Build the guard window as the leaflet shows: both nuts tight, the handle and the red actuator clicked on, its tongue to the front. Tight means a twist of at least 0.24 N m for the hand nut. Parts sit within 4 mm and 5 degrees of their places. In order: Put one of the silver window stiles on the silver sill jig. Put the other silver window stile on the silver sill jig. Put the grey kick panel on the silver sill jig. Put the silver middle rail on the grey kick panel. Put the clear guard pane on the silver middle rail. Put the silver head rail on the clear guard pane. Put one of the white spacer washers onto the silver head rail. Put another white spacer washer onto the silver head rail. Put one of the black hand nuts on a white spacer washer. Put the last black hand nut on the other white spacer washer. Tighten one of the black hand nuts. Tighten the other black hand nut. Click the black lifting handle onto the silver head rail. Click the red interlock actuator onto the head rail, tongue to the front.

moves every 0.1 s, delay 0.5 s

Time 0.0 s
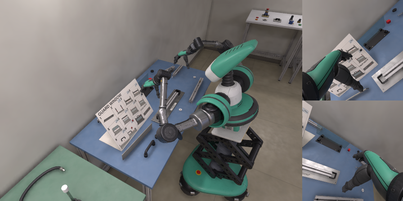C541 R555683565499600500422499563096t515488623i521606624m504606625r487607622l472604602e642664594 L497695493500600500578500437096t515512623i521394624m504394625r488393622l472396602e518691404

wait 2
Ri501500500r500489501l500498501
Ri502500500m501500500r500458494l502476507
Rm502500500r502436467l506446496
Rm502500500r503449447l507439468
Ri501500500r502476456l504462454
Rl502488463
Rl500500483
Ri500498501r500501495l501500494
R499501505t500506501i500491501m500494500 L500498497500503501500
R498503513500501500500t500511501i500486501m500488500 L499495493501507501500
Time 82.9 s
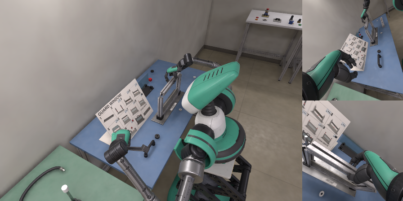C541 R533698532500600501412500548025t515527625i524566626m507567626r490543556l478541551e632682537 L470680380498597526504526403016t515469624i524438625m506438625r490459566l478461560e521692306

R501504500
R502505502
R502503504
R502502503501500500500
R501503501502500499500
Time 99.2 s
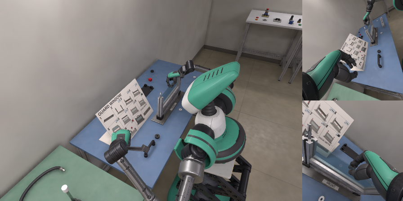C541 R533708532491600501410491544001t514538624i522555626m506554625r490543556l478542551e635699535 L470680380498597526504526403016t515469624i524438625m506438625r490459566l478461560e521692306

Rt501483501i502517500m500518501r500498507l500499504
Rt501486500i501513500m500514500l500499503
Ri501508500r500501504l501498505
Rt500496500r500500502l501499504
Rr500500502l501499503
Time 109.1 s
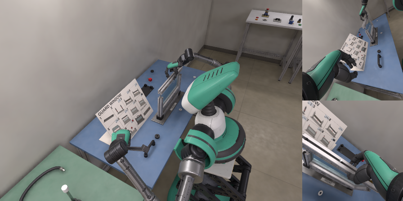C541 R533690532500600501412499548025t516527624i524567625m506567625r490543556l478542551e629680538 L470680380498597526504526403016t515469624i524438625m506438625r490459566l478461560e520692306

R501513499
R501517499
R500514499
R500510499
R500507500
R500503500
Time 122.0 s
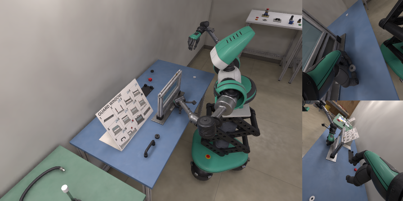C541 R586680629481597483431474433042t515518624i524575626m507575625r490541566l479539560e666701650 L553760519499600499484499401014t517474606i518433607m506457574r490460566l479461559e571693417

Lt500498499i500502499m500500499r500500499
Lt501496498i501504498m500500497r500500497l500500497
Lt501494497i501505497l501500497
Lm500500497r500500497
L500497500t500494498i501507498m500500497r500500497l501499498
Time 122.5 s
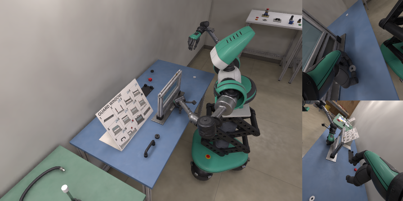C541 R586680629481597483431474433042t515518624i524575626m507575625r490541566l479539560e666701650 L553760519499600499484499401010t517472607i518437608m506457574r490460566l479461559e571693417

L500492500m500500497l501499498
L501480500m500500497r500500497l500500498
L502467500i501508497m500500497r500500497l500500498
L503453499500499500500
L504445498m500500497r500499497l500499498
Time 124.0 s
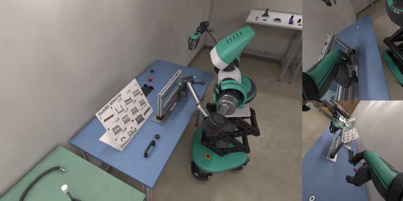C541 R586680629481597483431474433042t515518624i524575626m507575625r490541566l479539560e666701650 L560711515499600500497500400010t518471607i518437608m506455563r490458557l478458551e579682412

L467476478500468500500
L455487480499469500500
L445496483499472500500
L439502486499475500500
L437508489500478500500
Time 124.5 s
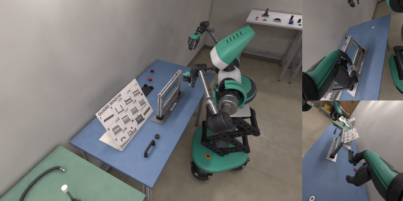C541 R586680629481597483431474433042t515518624i524575626m507575625r490541566l479539560e666701650 L560686505499600500537500407010t518471607i518437608m506455563r490458556l478458551e585677410

L438513491500480500500e486498509
L443518494499484501500e487497509
L451520496499487501500
L465518498500491501500
L479514499500495501500
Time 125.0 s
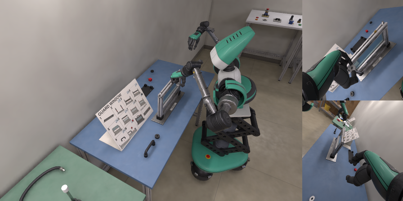C541 R586680629481597483431474433042t515518624i524575626m507575625r490541566l479539560e666701650 L534683497501600500575499434010t518471607i518437608m506455563r490458556l478458551e581676412

L490508499
hold
L499500500500500501500
hold
hold
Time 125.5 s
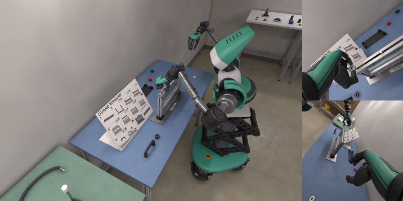C541 R586680629481597483431474433042t515518624i524575626m507575625r490541566l479539560e666701650 L513692495501600500587499451010t518471607i518437608m506455563r490458556l478458551e576675416

hold
L501503500501500500500
L501506501502500500500
L500507501
L499505500501500499500
L500505500501500499500
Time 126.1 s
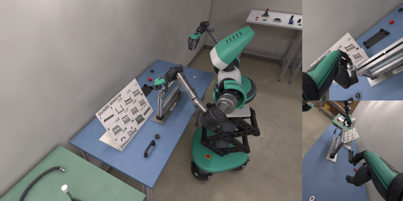C541 R586680629481597483431474433042t515518624i524575626m507575625r490541566l479539560e666701650 L512692495500600499587499451010t518471607i518437608m506455563r490458556l478458551e575676416

L501507500501500500500
L501510500
L500510500
L500509500
L500507500
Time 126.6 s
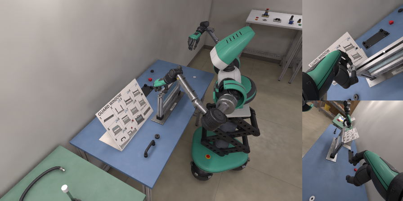C541 R586680629481597483431474433042t515518624i524575626m507575625r490541566l479539560e666701650 L512695495501600502587500451010t518471607i518437608m506455563r490458556l478458551e576677415

Lt499495497
hold
hold
hold
hold
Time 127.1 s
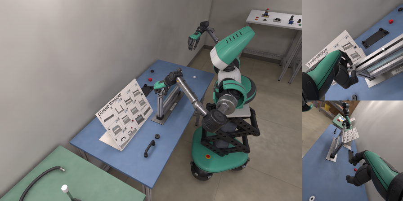C541 R586680629481597483431474433042t515518624i524575626m507575625r490541566l479539560e666701650 L512700495501600502587500451010t518471607i518437608m506455563r490458556l478458551e577679414

hold
hold
R499499498500499500500
R498499497
R496499496500498500500
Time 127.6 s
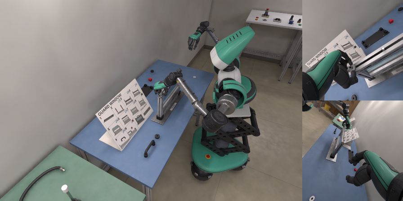C541 R586680629481597483431474433042t515518624i524575626m507575625r490541566l479539560e666701650 L512700495501600502587501451009t517471607i518437608m506455563r490458556l478458551e577679414

R496499495500498500500e493500502
R495498493501497500500e492500502
R495498492501497500500e492498502
R494497492501496501500e493496502
R494499491501496500500e490497503
R493497491502496500500e491495503
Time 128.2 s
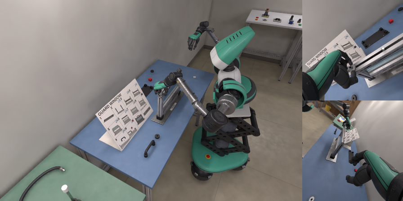C541 R585680628481597482432474431042t515518624i524575626m507575625r490541566l479539560e664700651 L512700495501600502587501451010t517471607i518437608m506455563r490458556l478458551e577679414

R493497490502496500500e490494503
R494496490502496500500e493493502
R495497490502496500500e491493502
R495496490503496500500e492491502
R495498490503497499500e494491502
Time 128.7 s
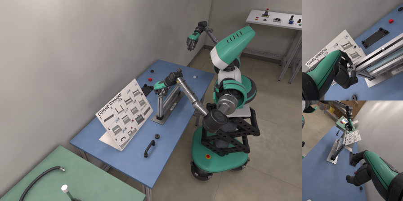C541 R582679624482597483437476427042t515518624i524575626m507575625r490541566l479539560e660699652 L512700495501600502587501451010t517471607i518437608m506455563r490458556l478458551e577679414

R495497492504498499500e496487501
R496497493504498499500e497489501
R498496494504498499500e498489501
R498498496503499499500e500490501
R498497499503501499500e502489501
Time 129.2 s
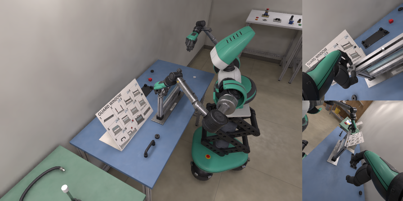C541 R580678619484598487442479421042t515518624i524575626m507575625r490541566l479539560e656694653 L512700495501600502587501451010t517471607i518437608m506455563r490458556l478458551e577679414

R500498500503501499500e505490499
R501498501503502499500e506490498
R502498503503502500500e507492498
R502499505502503500500e508493499
R503500507501503499500e514490497 Le499501500
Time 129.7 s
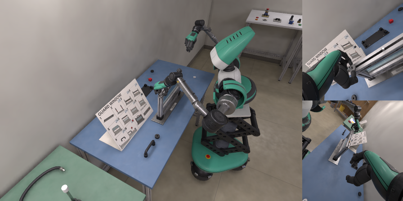C541 R578676616486599493443486419042t515518624i524575626m507575625r490541566l479539560e656688653 L512700495501600502587501451010t517471607i518437608m506455563r490458556l478458551e577679414

R504499508500504500500e514492497
R505498509500504500500e510499499
R506501509499504500500e507504500
R505502510498504500500e509504499
R505502510498504501500e511504498
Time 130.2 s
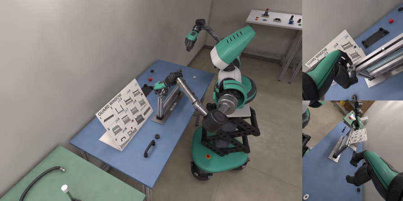C541 R579676618487599498440490420042t515518624i524575626m507575625r490541566l479539560e660683652 L512700495501600502587501451010t517471607i518437608m506455563r490458556l478458551e577679414

R506503510498503501500e510505498
R506503509497503501500e509506498
R505503508496503501500e509507498
R504503507496503501500e506509499
R504504507496502501500e505509499
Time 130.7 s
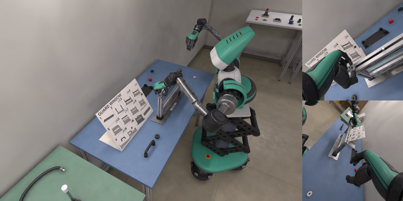C541 R581676623487599497435489425042t515518624i524575626m507575625r490541566l479539560e665684651 L512700495501600502587500451010t517471607i518437608m506455563r490458556l478458551e577678414

R503504506496502501500e504509499
R502503505496502501500e505508499
R502503503497501501500e503509500
R501503503497500501500e502508500
R501504502497500501500e502508500
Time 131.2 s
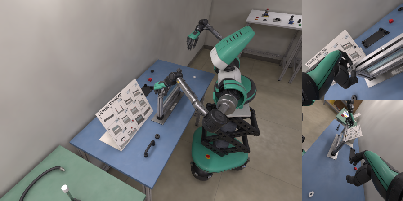C541 R584678627484598491431483429042t515518624i524575626m507575625r490541566l479539560e669688650 L512700495501600502587501451010t517471607i518437608m506455563r490458556l478458551e577678414

R501503502497501501500e502506499
R501502501e501506500
R500501501498500500500e499504500 Le499502499
Re499502499
hold
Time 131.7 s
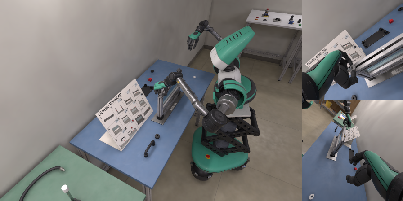C541 R585680629483597485431477432042t515518624i524575626m507575625r490541566l479539560e671692650 L512700495501600502587501451010t517471607i518437608m506455563r490458556l478458551e577679414

hold
hold
hold
R500500500
hold
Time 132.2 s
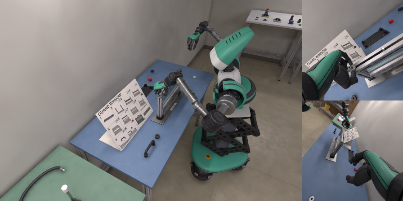C541 R585681629482597482430474433042t515518624i524575626m507575625r490541566l479539560e671694649 L512700495501600502587500451010t517471607i518437608m506455563r490458556l478458551e577679414

hold
R499500500
hold
hold
R500500499
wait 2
Rt499497501i499504501m499497499
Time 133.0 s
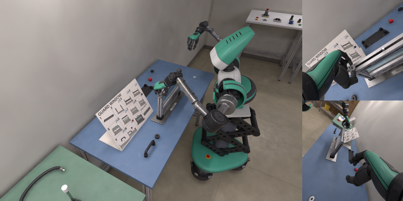C541 R585681629482597482430475433042t515518624i524575626m507575625r490541566l479539560e671694649 L512700495501600502587501451010t517471607i518437608m506455563r490458556l478458551e577679414

Rt499489502i497513502m498484489
Rt499478501i495523500m499472472
Rt500475498i493523497m500475461
Rt501481497i494517496m502485466
Rm501495477
Rm500499490
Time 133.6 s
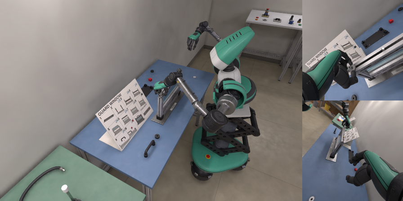C541 R585681629482597482430475433044t515516625i523578626m506573624r490541566l479539560e671694649 L512700495501600502587500451010t517471607i518437608m506455563r490458556l478458551e577679414

Rm500500495
Rm500500498
Rt500504501i500489502 Lt500497499i501505498
Rt500510501i500484501 Lt500499500i500501500
Rt500511501i500484497 Lt500501500i500499500
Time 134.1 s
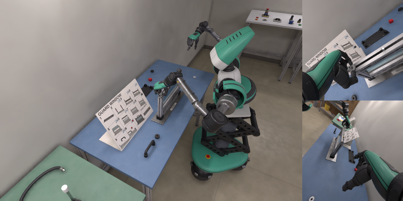C541 R585681629482597482430475433070t515489623i515605624m506543578r490541566l479539560e671694649 L512700495501600502587500451010t517471607i518437608m506455563r490458556l478458551e577679414

Rt500511499i500488490 Lt500502500i500498500
Rt500510494i501488483 Lt500503500i500497500
Rt500512488i501490487 Lt500503500
Rt500512484i501491492 Lt500507501i499492500m500501504r500502502l500501501
Rt500510487i500497498 Lt499507500i499494500m500501506r500502506l501502505
Rt500506493i500497499 Lt499506500m500500507r500500505l501501504
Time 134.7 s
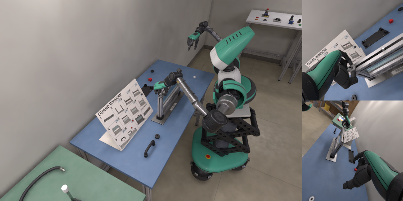C541 R585681629482597482430475433052t516499624i515588623m506543574r490541566l479539560e671694649 L512700495501600502587500451011t517471607i518436608m506455563r490458556l478458551e577679414

Lt500501499i500500499m500500506r500500504l500500505
Rt501503499i500499500 Lt500498500i500501500m500500505r500500502l500501504
Rt500503499i500497499m500500499r500500499l500500499 Lm500500504r500500502l500501504
Rt500501500i500499500m500500499r500499500l500501500 Lr500500502l501501503
Rt500501500i500498500 Lr500500502
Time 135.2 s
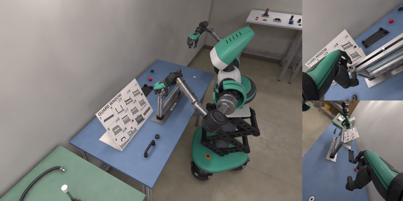C541 R585681629482597482430475433027t516517608i516574608m506543574r490541566l479539560e671694649 L512700495501600502587500451022t516479607i517428608m506457567r490460560l478460554e577679414

R502503500500498500500t501505499i501495499m500500498r500500498l501501498 L500498500r500500502
R506510499501495499500t500499500i500500501m500500501r499500500l501500500 L500494500
R511522498504489498500t500500501i499502501m500500501 L501485499r500501501
R518537498506481496500t500499501i499504501r500500501l500499501 L503474497500502500500
R523549499508476495500e508509495 L508467490501506502500
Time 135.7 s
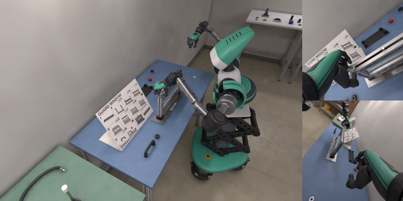C541 R585681629482597482430475433022t516520606i517572607m506544574r490540566l478539560e671694649 L512700495501600502587500451020t516478607i517429608m506456574r490459564l479461559e577679414

R524557502508475494500e510510495 L516466480502511504500e517498489
R521559504508476495500e511509494 L524470469503517505500
R518560505508479497500e512506493 L532477462504522506500
R514562506507483498500e512506493 L536488456505525506500
R510563507506486498500e510505494 L537493454506526506500
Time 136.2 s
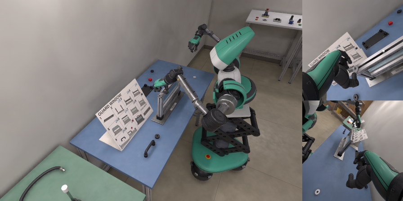C541 R591695629490599486447483417021t516522607i517572608m506544574r490540566l479539559e675696648 L514691494500600503585501448020t516478607i517429608m506456574r490460566l479461560e577677414

R507562506504490499500 L536496454507527505500
R505561504503493500500 L535497456507526505500
R503552502502496500500 L530498461507523504500
R501538501 L522499472505516502500
R500522501501499500500e499502500 L512501483503510500500
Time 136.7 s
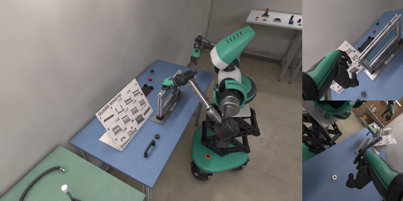C541 R600726632499600497478497403021t516522607i517573608m506544574r490540566l479539559e680700644 L529681475491599512560514421020t516478607i517429608m506456574r490460566l479461560e597686404

R500509501 L505501493
hold
hold
hold
hold
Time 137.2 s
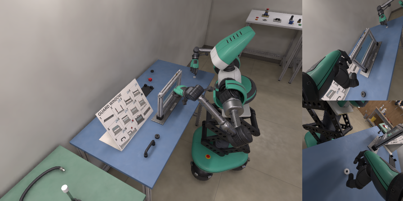C541 R601749633500600500485500401021t516522607i517573608m506544574r490540566l479539559e682699644 L542680459490596525530526408020t516478607i517429608m506456574r490460566l479461560e610694401

R500500500
hold
L500501500
hold
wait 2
R500506500
